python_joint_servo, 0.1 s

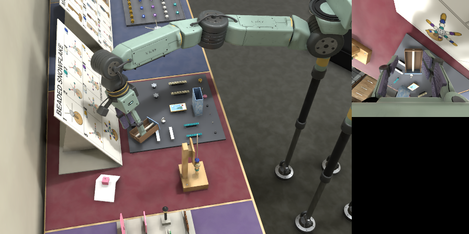R joints 12 96 -87 42 -76 104 -1, 856 135 68, -22 11 -97, 53 -82 -22, 59. Torso joints 616. Base. Camera 878 1019 1110, -11 -65 -75, -98 17 0
arm.servo_j([0.217, 1.675, -1.518, 0.739, -1.322, 1.814, -0.017])
arm.gripper.move(0.059)
torso.move(0.616)
base.move(0.000, 0.000, 0.000)

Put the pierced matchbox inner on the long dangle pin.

arm.servo_j([0.195, 1.666, -1.526, 0.688, -1.331, 1.811, -0.066])
